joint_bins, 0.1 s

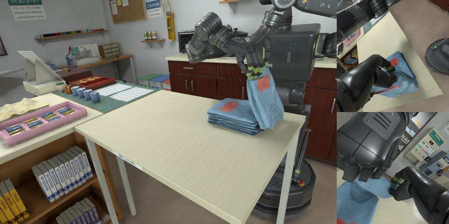R joints 103 18 -66 65 116 -74 -40, 575 27 215, 0 26 -97, 3 97 26, 5, tips 17 39 123, 21 60 126, 4 59 125, -12 53 122, -28 55 109. L joints 120 24 -80 89 114 -87 -17, 455 23 221, 0 26 -96, -5 96 26, 3, tips 16 -39 124, 21 -58 126, 4 -57 125, -13 -53 122, -28 -53 109. Torso joints 180. Base. Camera 1253 243 404, -68 -61 -40, -63 77 -11

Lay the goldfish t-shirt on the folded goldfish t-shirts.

126 131 128 130 129 128 126 0 128 128 128 128 128 128 128 128 128 128 128 128 128 128 128 128 124 126 127 126 129 132 0 128 128 128 128 128 128 128 128 128 128 128 128 128 128 128 128 128 128 128
